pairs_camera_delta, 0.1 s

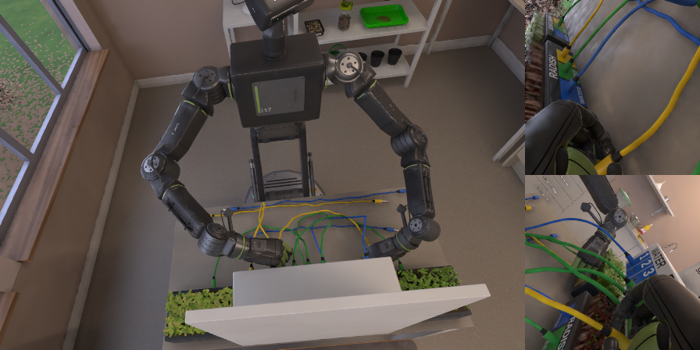R 53 250 836, 42 67 61, 91 -32 -28, 1, tips 18 35 106, 19 57 108, 7 45 63, -10 42 56, -22 42 51. L 380 299 977, 12 74 66, 99 -11 -5, 2, tips 18 -34 106, 19 -56 108, 7 -45 63, -10 -43 56, -22 -42 51. Base. Camera 1035, -10 -55 -83

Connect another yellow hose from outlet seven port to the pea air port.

R: position x=-2 y=-3 z=-8 rotation rx=-7.6 ry=+3.7 rz=+3.3 grip=-1 thumb thumb_x=+2 thumb_y=+17 thumb_z=-10 index index_x=+3 index_y=-17 index_z=-12 middle middle_x=+0 middle_y=+0 middle_z=+0 ring ring_x=+0 ring_y=+0 ring_z=+0 little little_x=+0 little_y=+0 little_z=+0 | L: position x=+2 y=-1 z=-6 rotation rx=-8.4 ry=+0.6 rz=+0.6 grip=-2 thumb thumb_x=+2 thumb_y=-16 thumb_z=-7 index index_x=+4 index_y=+18 index_z=-15 middle middle_x=+0 middle_y=+0 middle_z=+0 ring ring_x=+0 ring_y=+1 ring_z=+0 little little_x=+0 little_y=+0 little_z=+0 | base forward=+0 left=+0 turn_left=+0.0
